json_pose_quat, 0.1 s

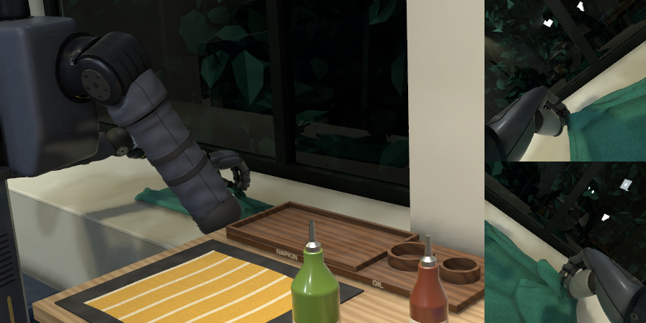R 557 -107 65, 45 -11 -89, 86 -22 46, 0, tips 17 47 120, 21 60 125, 4 54 124, -12 52 122, -28 53 109. L 668 138 50, 48 -12 -87, -84 21 -50, 0, tips 12 -47 121, 17 -59 126, 3 -55 126, -12 -49 121, -28 -51 109. Base. Camera -938 -1202 652, 78 56 -27, 56 -82 -7
{"right": {"position": [0.557, -0.107, 0.065], "rotation": [0.188, 0.766, 0.597, 0.147], "gripper": 0.000, "thumb": [0.017, 0.047, 0.120], "index": [0.021, 0.060, 0.125], "middle": [0.004, 0.054, 0.124], "ring": [-0.012, 0.052, 0.122], "little": [-0.028, 0.053, 0.109]}, "left": {"position": [0.668, 0.138, 0.050], "rotation": [0.157, -0.595, 0.761, -0.204], "gripper": 0.000, "thumb": [0.012, -0.047, 0.121], "index": [0.017, -0.059, 0.126], "middle": [0.003, -0.055, 0.126], "ring": [-0.012, -0.049, 0.121], "little": [-0.028, -0.051, 0.109]}, "base": [0.000, 0.000, 0.000]}

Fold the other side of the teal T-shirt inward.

{"right": {"position": [0.567, -0.110, 0.069], "thumb": [0.020, 0.069, 0.108], "index": [0.020, 0.040, 0.117], "middle": [0.004, 0.047, 0.120], "ring": [-0.013, 0.052, 0.122]}, "left": {"position": [0.672, 0.138, 0.049], "rotation": [0.158, -0.595, 0.761, -0.205], "thumb": [0.020, -0.070, 0.107], "index": [0.020, -0.038, 0.117], "middle": [0.005, -0.045, 0.121]}}
